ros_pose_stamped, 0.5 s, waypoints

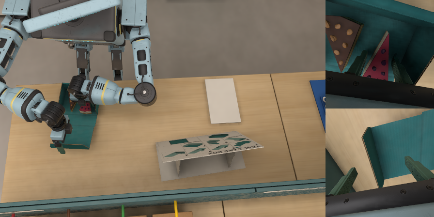R 580 -44 872, 24 0 -97, -97 1 -24, 110. L 358 2 762, -1 0 -100, 1 100 0, 56. Base. Camera 904 338 2090, -37 4 -93, -2 100 5
right_pose: {position: {x: 0.5801, y: -0.0437, z: 0.8718}, orientation: {x: -0.698, y: 0.706, z: -0.085, w: 0.086}}
right_gripper: {position: 0.1100}
left_pose: {position: {x: 0.3578, y: 0.0015, z: 0.7618}, orientation: {x: -0.004, y: -1.000, z: 0.001, w: 0.003}}
left_gripper: {position: 0.0558}
base: {forward: 0.0000, left: 0.0000, turn_left: 0.000}

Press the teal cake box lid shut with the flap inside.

right_pose: {position: {x: 0.5729, y: -0.0429, z: 0.8392}, orientation: {x: -0.701, y: 0.710, z: -0.050, w: 0.052}}
right_gripper: {position: 0.0960}
left_pose: {position: {x: 0.3428, y: 0.0004, z: 0.8320}, orientation: {x: -0.008, y: -1.000, z: -0.001, w: -0.018}}
base: {forward: -0.0001, left: 0.0000, turn_left: 0.000}
